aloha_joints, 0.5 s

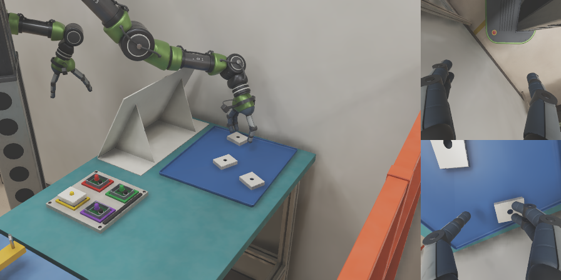R joints 0 30 45 -42 -70 -92, 639 -285 920, -1 0 -100, -26 97 0, 72, tips 0 -45 145, 12 44 146, -12 44 146. L joints -4 -49 124 0 -108 -1, 100 220 945, 12 -1 -99, -99 9 -12, 126, tips 0 75 145, 12 -74 147, -12 -74 147. Torso joints 832. Base. Camera 75 -1545 1695, 29 81 -50, 94 -33 1
[-0.076, -0.859, 2.168, -0.006, -1.884, -0.011, 1.00, 0.000, 0.075, 0.145, 0.012, -0.074, 0.147, -0.012, -0.074, 0.147, -0.007, 0.523, 0.789, -0.726, -1.215, -1.598, 0.57, 0.000, -0.045, 0.145, 0.012, 0.044, 0.146, -0.012, 0.044, 0.146, 0.832, 0.000, 0.000, 0.000]

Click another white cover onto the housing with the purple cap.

[-0.078, -0.859, 2.168, -0.005, -1.884, -0.010, 1.00, 0.000, 0.075, 0.145, 0.012, -0.074, 0.147, -0.012, -0.074, 0.147, -0.086, 0.552, 0.686, -0.746, -1.109, -1.595, 0.58, 0.000, -0.045, 0.146, 0.012, 0.044, 0.146, -0.012, 0.044, 0.146, 0.832, 0.000, 0.000, 0.000]
